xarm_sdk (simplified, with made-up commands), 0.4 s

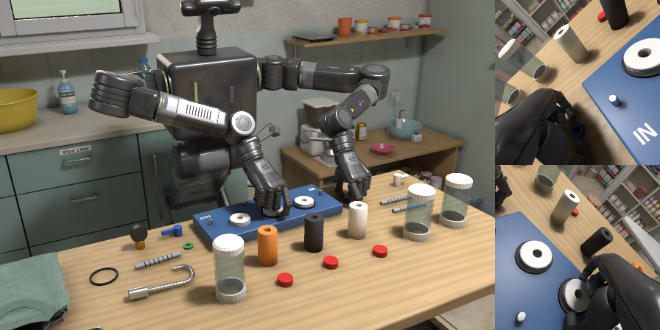R 514 -25 33, 0 0 -100, 97 24 0, 33, tips 15 14 112, 15 79 113, 6 45 64, -10 42 57, -22 42 52. L 504 205 -3, 0 0 -100, -100 6 0, 21, tips 17 -22 107, 17 -72 108, 6 -44 74, -10 -40 66, -21 -39 60. Camera 1400 -473 576, -85 37 -39, 41 91 -3
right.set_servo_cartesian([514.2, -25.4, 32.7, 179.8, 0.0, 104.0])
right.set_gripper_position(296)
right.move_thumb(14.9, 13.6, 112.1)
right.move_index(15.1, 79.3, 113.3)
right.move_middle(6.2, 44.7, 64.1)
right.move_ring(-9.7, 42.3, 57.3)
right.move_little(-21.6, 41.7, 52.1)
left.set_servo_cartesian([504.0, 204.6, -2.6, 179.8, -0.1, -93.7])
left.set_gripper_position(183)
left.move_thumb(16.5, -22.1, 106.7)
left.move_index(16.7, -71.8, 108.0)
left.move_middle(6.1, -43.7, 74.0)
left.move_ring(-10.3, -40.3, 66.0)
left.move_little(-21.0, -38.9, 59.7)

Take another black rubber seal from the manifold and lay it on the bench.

right.set_servo_cartesian([513.4, -25.9, 31.6, 180.1, 0.1, 103.9])
right.set_gripper_position(259)
right.move_thumb(15.7, 16.6, 111.8)
right.move_index(15.4, 76.8, 113.4)
right.move_middle(6.2, 44.7, 64.0)
right.move_ring(-9.8, 42.1, 57.5)
right.move_little(-20.9, 40.9, 52.8)
left.set_servo_cartesian([504.8, 204.2, 3.7, 179.8, -0.1, -93.7])
left.move_thumb(16.5, -21.7, 107.2)
left.move_index(16.7, -71.9, 107.9)
left.move_middle(6.1, -43.7, 74.1)
left.move_ring(-10.4, -40.5, 65.3)
left.move_little(-20.7, -38.9, 59.7)
